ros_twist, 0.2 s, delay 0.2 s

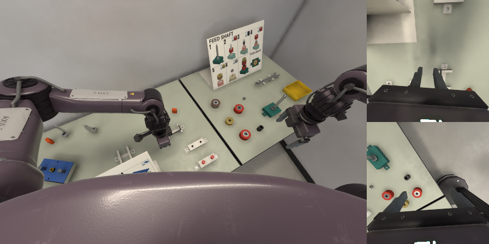R 360 -423 192, 0 0 -100, -100 0 0, 110. L 365 89 86, 0 1 -100, 93 36 0, 28. Base. Camera 121 -3 725, 48 0 -88, -1 -100 0

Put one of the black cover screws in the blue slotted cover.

right_twist: {linear: {x: 0.000, y: 0.000, z: 0.000}, angular: {x: 0.00, y: 0.00, z: 0.00}}
right_gripper: {position: 0.110}
left_twist: {linear: {x: 0.013, y: -0.231, z: -0.033}, angular: {x: -0.02, y: 0.01, z: 0.21}}
left_gripper: {position: 0.028}
cmd_vel: {linear: {x: 0.000, y: 0.000}, angular: {z: 0.00}}
